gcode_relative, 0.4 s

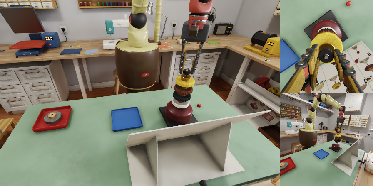R 684 2 281, 0 0 -100, 64 77 0, 30. Base. Camera 1150 -380 547, -77 28 -57, 33 94 0

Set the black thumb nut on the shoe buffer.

G91 G1 X0.6 Y0.1 Z-6.0 A0.2 B-0.3 C-30.7 S0.0
